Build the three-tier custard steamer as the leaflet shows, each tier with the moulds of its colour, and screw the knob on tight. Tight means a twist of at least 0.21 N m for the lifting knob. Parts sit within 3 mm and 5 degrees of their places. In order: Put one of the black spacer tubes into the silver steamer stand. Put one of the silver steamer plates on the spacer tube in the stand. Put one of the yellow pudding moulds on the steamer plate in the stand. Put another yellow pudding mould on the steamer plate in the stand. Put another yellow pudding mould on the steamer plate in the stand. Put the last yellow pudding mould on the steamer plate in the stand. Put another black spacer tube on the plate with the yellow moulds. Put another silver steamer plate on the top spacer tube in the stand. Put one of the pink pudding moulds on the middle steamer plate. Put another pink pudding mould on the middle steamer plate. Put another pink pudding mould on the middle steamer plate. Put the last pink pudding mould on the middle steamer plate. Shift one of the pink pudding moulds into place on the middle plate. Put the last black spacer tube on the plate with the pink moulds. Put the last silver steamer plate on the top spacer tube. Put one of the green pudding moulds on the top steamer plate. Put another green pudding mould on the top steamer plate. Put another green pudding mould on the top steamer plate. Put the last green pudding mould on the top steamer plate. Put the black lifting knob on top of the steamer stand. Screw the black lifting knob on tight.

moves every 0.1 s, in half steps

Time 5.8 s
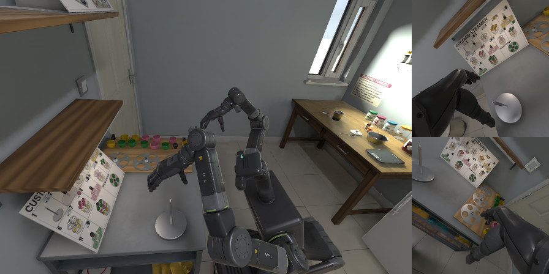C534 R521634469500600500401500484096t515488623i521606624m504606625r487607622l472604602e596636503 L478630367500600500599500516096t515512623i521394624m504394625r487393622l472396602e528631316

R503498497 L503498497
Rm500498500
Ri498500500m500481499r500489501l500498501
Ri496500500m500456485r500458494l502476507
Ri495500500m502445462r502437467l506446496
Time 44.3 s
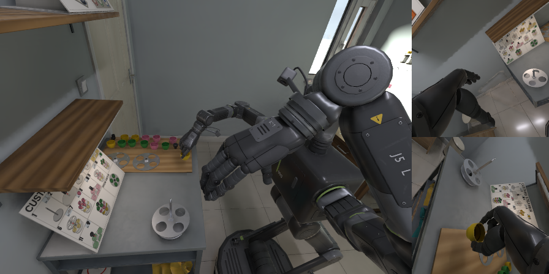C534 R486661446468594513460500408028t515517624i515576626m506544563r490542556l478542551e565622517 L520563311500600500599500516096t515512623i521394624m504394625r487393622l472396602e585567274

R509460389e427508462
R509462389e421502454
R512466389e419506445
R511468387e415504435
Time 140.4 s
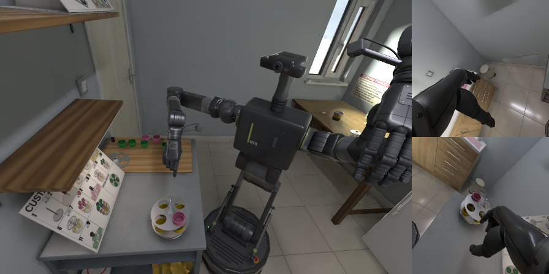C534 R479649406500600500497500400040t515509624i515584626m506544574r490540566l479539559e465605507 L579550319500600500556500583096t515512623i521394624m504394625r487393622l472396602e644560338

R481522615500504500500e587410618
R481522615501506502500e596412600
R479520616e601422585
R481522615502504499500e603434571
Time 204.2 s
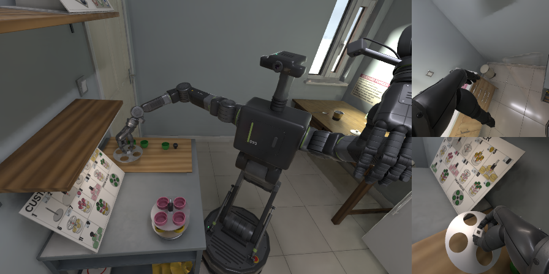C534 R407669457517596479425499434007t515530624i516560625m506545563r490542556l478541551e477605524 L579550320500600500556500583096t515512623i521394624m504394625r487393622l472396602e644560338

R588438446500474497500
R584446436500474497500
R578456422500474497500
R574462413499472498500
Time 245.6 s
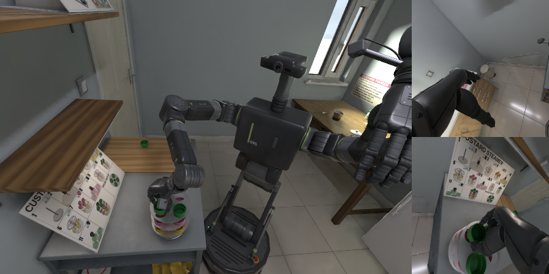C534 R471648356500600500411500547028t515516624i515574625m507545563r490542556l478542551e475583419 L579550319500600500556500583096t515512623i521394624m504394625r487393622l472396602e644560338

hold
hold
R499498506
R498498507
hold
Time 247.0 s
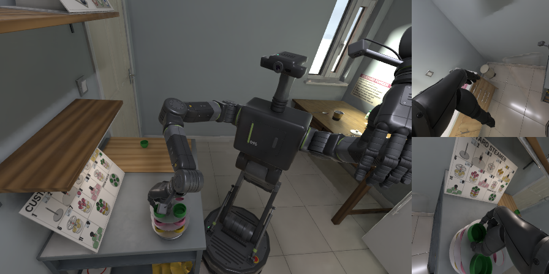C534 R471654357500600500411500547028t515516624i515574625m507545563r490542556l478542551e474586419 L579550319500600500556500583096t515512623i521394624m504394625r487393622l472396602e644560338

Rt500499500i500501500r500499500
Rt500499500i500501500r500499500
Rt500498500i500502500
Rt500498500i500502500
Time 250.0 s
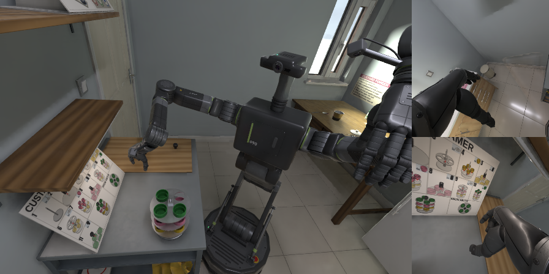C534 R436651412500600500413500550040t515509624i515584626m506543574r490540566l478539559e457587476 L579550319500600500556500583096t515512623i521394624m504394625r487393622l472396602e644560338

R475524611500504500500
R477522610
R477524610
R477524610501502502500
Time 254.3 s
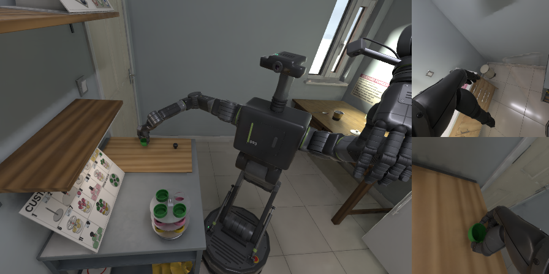C534 R416680496500600500417500556028t515516624i515575626m507543572r490540564l479540557e494621536 L579550320500600499556500583096t515512623i521394624m504394625r487393622l472396602e644560338

R538450433500498500500t501511499i501488498m500500497r500500497l501500498
R548456414m500500497l501500498e473494483
R553464401500498500500m500500497r500500497l500500498e461492475
R558468398500498500500i501489498m500500497r500500497l500500498
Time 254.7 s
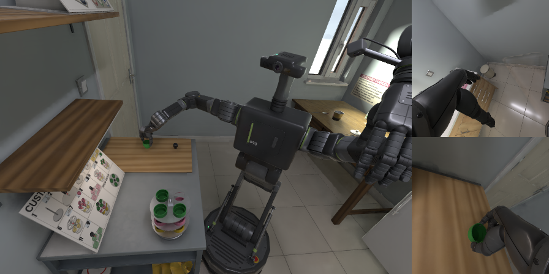C534 R427671478500600500417500555028t515516625i515574626m507544568r490540560l479540555e490619533 L579550319500600500556500583096t515512623i521394624m504394625r487393622l472396602e644560338

R558468398e441462460
R558468400502498499500m500500497r500501498l500501498e434448451
R558470398502496499500e429448439
R558470398
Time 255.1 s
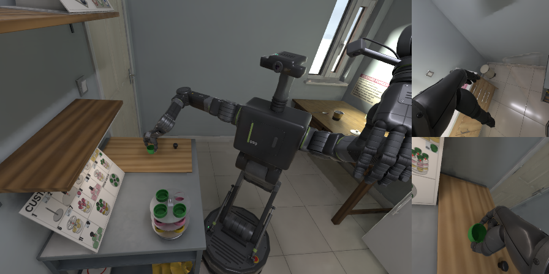C534 R437666461499600500416499554028t515516625i515574626m507544565r491541558l479540553e477611523 L579550320500600499556500583096t515512623i521394624m504394625r487393622l472396602e644560338

R558468398499496498500m500501498r499501499l500501499
R560468396
R559468399499496498500
R559468399r500501499l500501499
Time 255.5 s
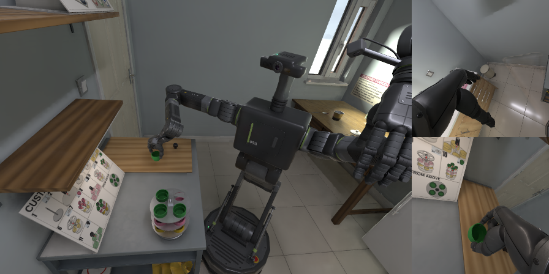C534 R450659438499600500414500552028t515516625i515574626m507545563r490541557l478541552e464602505 L579550319500600500556500583096t515512623i521394624m504394625r487393622l472396602e644560338

R559468399502496499500e456444378
R559468399e465442373
R557466399500496500500e480444372
R559468399e491454373
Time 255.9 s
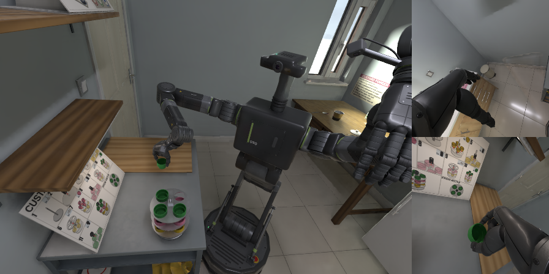C534 R460654421499600501413499550028t515516625i515574626m507545563r490542556l478542551e457592480 L579550319500600500556500583096t515512623i521394624m504394625r487393622l472396602e644560338

R559468402499496498500e506442376
R559468402e519432378
R558468403e533428382
R559468402500498500500e541442383
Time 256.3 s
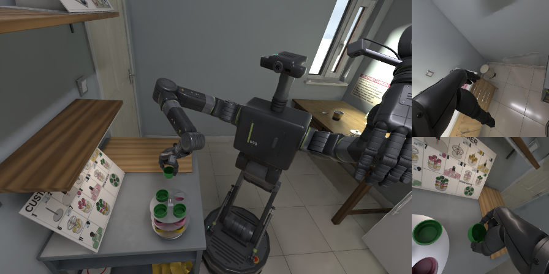C534 R472648401500600500413500549028t515516625i515574626m507545563r490542556l478542551e460579454 L579550319500600500556500583096t515512623i521394624m504394625r487393622l472396602e644560338

R559468402500496500500e551442393
R558468403e555454400
R551480414e550476412
R542506432e535504427
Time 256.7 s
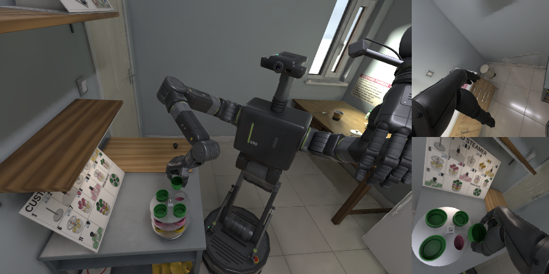C534 R483642381499600501412499547028t515516625i515574626m507545563r490542556l478542551e471570434 L579550319500600500556500583096t515512623i521394624m504394625r487393622l472396602e644560338

R527526457499498498500e520516449
R512528483
R502518499
hold
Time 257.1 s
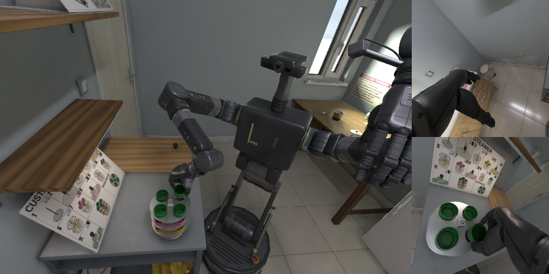C534 R487648375500600501411500547028t515516625i515574626m507545563r490542556l478542551e474573427 L579550319500600500556500583096t515512623i521394624m504394625r487393622l472396602e644560338

hold
hold
hold
hold
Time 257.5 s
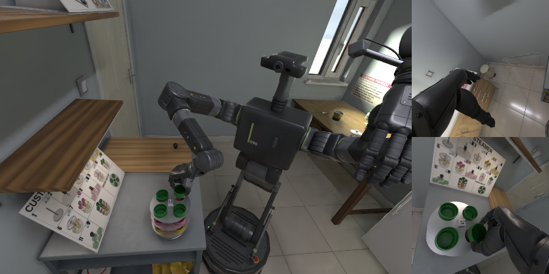C534 R487648375500600500411500546028t515516625i515574626m507545563r490542556l478542551e473573427 L579550319500600500556500583096t515512623i521394624m504394625r487393622l472396602e644560338

hold
R499498506
R499498508
hold
hold
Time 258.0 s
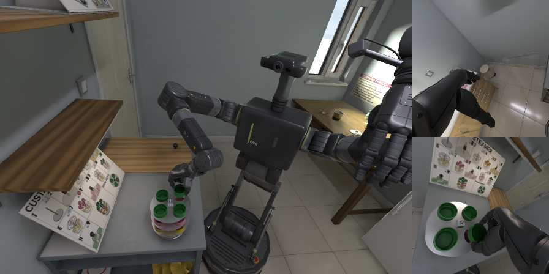C534 R486648376500600500411500546028t515516625i515574626m507545563r490542556l478542551e473573427 L579550319500600500556500583096t515512623i521394624m504394625r487393622l472396602e644560338

hold
R500506500
R500516500
R498526501t502512498i501490498r500501499
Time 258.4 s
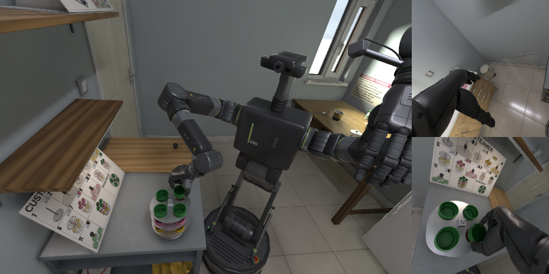C534 R486650375500600500411500546028t515516625i515574625m507545563r490542556l478542551e473574427 L579550319500600500556500583096t515512623i521394624m504394625r487393622l472396602e644560338

R500528503
R500522503
R500514503t501508499i501492499
R500506503t500503500i500497500
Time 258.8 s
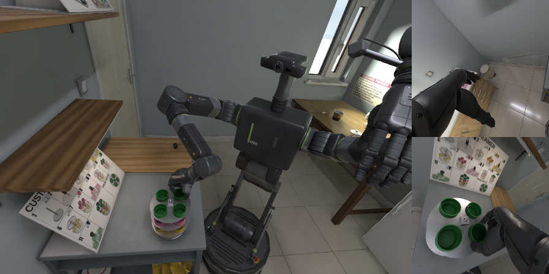C534 R486654375500600501411500546028t516516624i515575625m507545563r490543555l478542551e473577426 L579550319500600500556500583096t515512623i521394624m504394625r487393622l472396602e644560338

Rt499499500i500501500
Rt500498500i500501500
Rt500498500i500502500
Rt500498500i500502500
Rt500495500i500506500m500500502r500499502l500499501
Ri501507500m500499506r500499504l501497503
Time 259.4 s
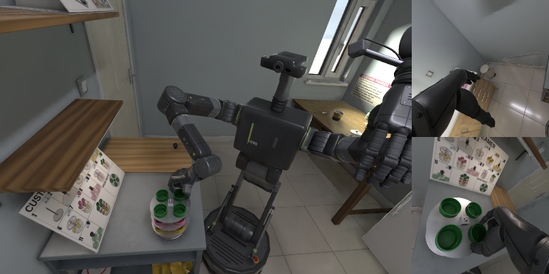C534 R486654375500600500411500546034t515512624i514579626m507545563r490543556l478542551e473577425 L579550319500600500556500583096t515512623i521394624m504394625r487393622l472396602e644560338

Rr500497505l500499503
Rm500500506r500499506l501499505
Ri500501500m500500506r500499503l500499504
Rr500500502l500499502
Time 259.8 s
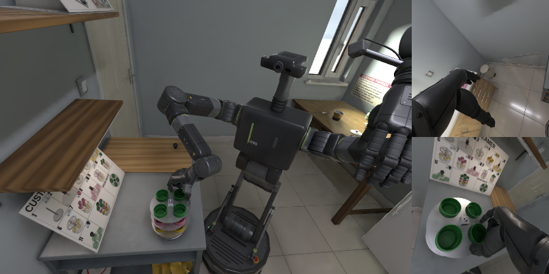C534 R486654375500600500411500546040t515509624i515584626m507544571r490540562l479540556e473577425 L579550319500600500556500583096t515512623i521394624m504394625r487393622l472396602e644560338

Rr500500502l500500502
hold
Rm500500501r500500502
Rr500500502l500500501
R501492502
R501478502
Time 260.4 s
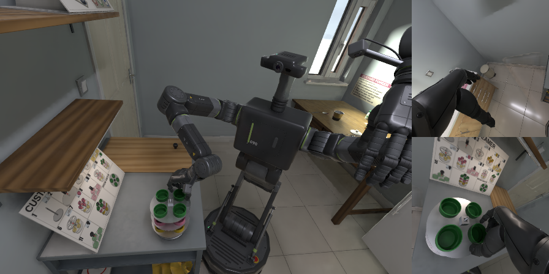C534 R486654375500600500411500546040t516509624i515584626m507544574r490540565l478540558e473577426 L579550319500600500556500583096t515512623i521394624m504394625r487393622l472396602e644560338

R489464512498496501500l501500501
R467460532500488500500
R444468551500478500500e467478582
R424484568500470500500e459488607
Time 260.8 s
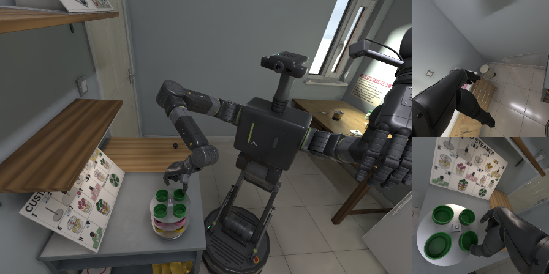C534 R482648379500600500409500542040t516509624i515584626m507544574r490540566l479540559e469573435 L579550318500600500556500583096t515512623i521394624m504394625r487393622l472396602e644560338

R417496576500466500500e456502622
R417498576500462500500l500499500e459514632
R425498575500462500500e469524635
R434502578500460500500e475546643
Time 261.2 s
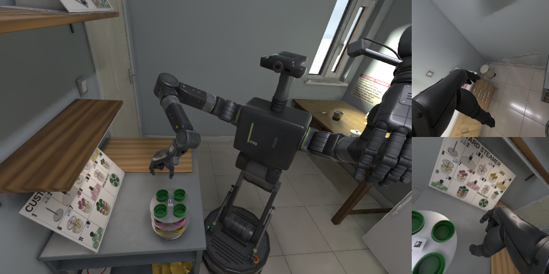C534 R464647395500600500401500515040t516509624i515585626m507544574r490540566l479539560e461575461 L579550319500600500556500583096t515512623i521394624m504394625r487393622l472396602e644560338

R446504579500460500500e482574647
R455506581498460501500e495588652
R468510584500462503500e513590645
R480512586500462503500e531592641
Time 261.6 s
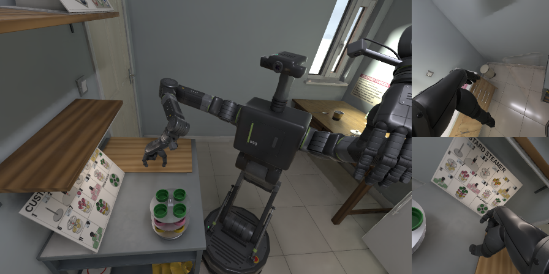C534 R454649411500600500401500487040t515509624i515585626m507544574r490540566l479539559e460591491 L579550319500600500556500583096t515512623i521394624m504394625r487393622l472396602e644560338

R490512586501462502500t500505500i500496500
R498512585500462500500
R506516583500460500500i500496500
R511516582500460500500t500504500i500495500
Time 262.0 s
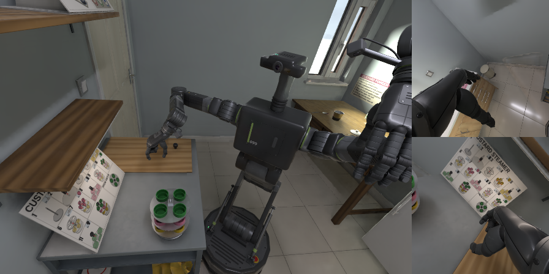C534 R453652428500600500408500461034t516513624i515581626m507544574r490540566l479539559e472609517 L579550319500600500556500583096t515512623i521394624m504394625r487393622l472396602e644560338

R513518582501460502500i500495500
R515518581500462500500t500503500e616574583
R515518581500462500500t500501500i500498500e620566570
R513518582500460500500t500506499i500493499m500500498r500500499l500501499e618550555
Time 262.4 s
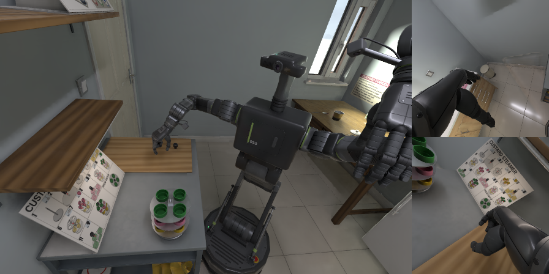C534 R456655443500600499420500441028t515516624i515576626m507544574r490540566l479539559e495625535 L579550320500600500556500583096t515512623i521394624m504394625r487393622l472396602e644560338

R513518585501460502500t499500500i500499500m499500500r499500500l500501500e616534547
R513518585501460502500t500501500i500501500e609522537
R514518587502460499500m500500501r500500501l500500501e597512529
R514520589502460499500e586508520
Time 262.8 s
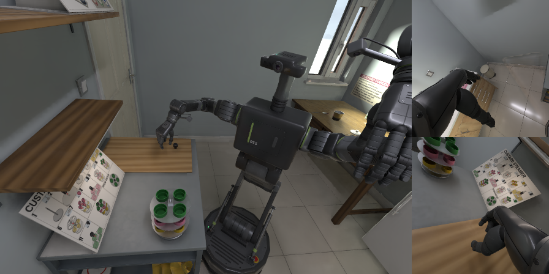C534 R458659460499600499439499421026t515518624i515575625m506543574r490540566l478540559e517630543 L579550320500600500556500583096t515512623i521394624m504394625r487393622l472396602e644560338

R511520589500462500500e575506513
R512520584500464500500
R514518579502468499500e549452522
R514518577503470500500e535380533
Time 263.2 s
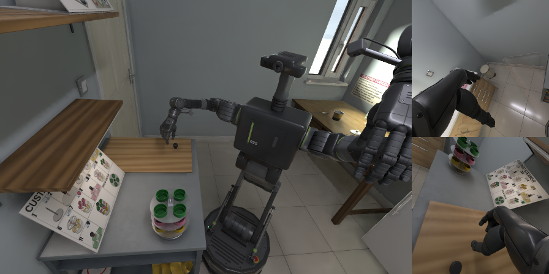C534 R461663480500600499463499407026t515518624i515575625m506544574r490540566l478539560e530628546 L579550320500600500556500583096t515512623i521394624m504394625r487393622l472396602e644560338

R513518575503474500500e521342529
R510520572501476502500e506362513
R507532559500478500500e501430504
R506546545500482500500e497494500
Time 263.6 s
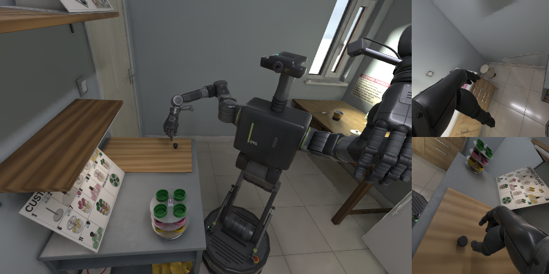C534 R464668495500600500479500402026t515518624i515575625m506544574r490540566l478539560e533603550 L579550320500600499556500583096t515512623i521394624m504394625r487393622l472396602e644560338

R503544523500488500500e497514500
R502528509e494500499
R502510499
hold
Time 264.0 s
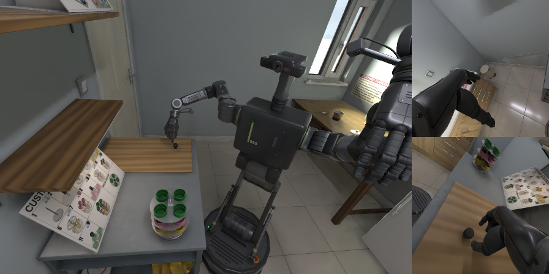C534 R464675498500600499485499401026t515518624i515575625m506544574r490540566l478539560e532604550 L579550320500600499556500583096t515512623i521394624m504394625r487393622l472396602e644560338

hold
hold
hold
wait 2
R501498494
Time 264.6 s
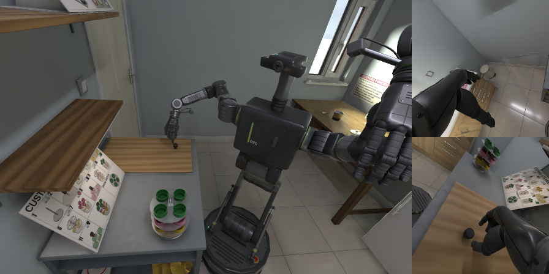C534 R464675498500600499485499401026t515518624i515575625m506544574r490540566l478539560e532604550 L579550320500600500556500583096t515512623i521394624m504394625r487393622l472396602e644560338

R499498493
hold
hold
hold
R507508496
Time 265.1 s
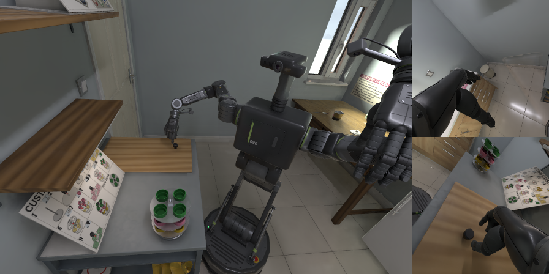C534 R464675497500600499485499401026t515518624i515575625m506544574r490540566l478539560e532604550 L579550320500600500556500583096t515512623i521394624m504394625r487393622l472396602e644560338

R513520494e503488500
R513536494e492482499
R507546496502500499500t500503500i500497500e477484498
R502540499t500505500i500495500e477490498
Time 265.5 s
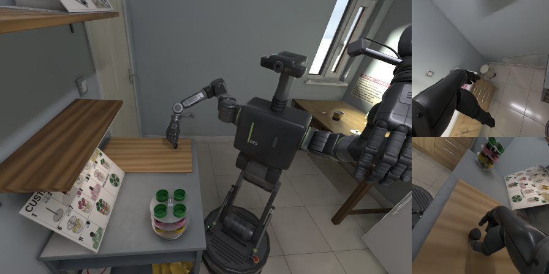C534 R466683497501600500485500401024t515519624i515574625m506544574r490540566l478539560e530602550 L579550320500600499556500583096t515512623i521394624m504394625r487393622l472396602e644560338

R499524498t500505500e486492499
R500510497t500504500i500495500
Rt500504500i500495500
Rt500504500i500495500
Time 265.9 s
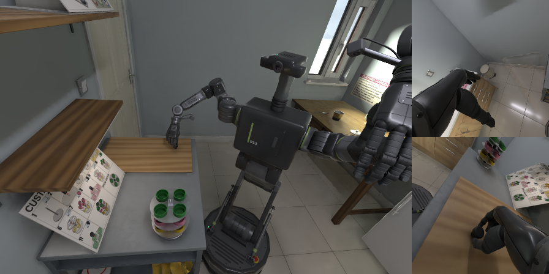C534 R466685497501600500485500401017t515524624i515569626m506544574r490540566l478539560e528601549 L579550320500600500556500583096t515512623i521394624m504394625r487393622l472396602e644560338

Rt500504500i500495500
Rt500503499i500496499r500500499
R499490498t500507498i501492497m500500497r500500497l501500498e500488500
R499474498t500509498i501490497e499468498
R500458482i501491498m500500497r500500497l501500497e495454497
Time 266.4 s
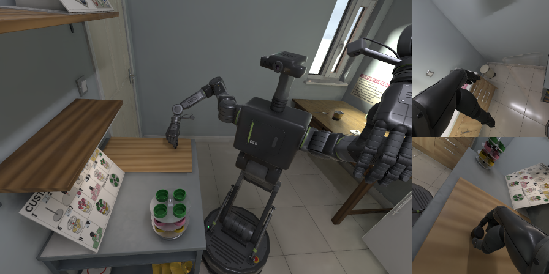C534 R466683497500600500484500401015t515525624i515567625m506544572r490540564l479539558e527598549 L579550320500600499556500583096t515512623i521394624m504394625r487393622l472396602e644560338

R505448452501502502500t501510498i501491498m500500497r500500497
R509446420m500500497r500500497l501500497
R511454400500504500500m500500497r500500497
R511460387500504500500
